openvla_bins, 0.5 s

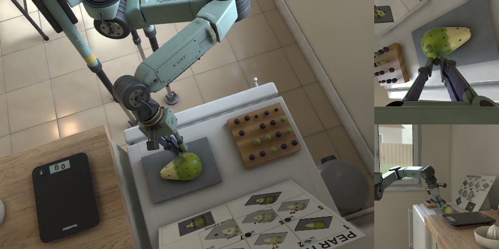R -24 67 798, 43 58 70, -90 18 40, 16. Base. Camera 1699, -6 -32 -94

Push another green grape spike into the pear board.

128 128 128 128 129 129 65 128 128 128
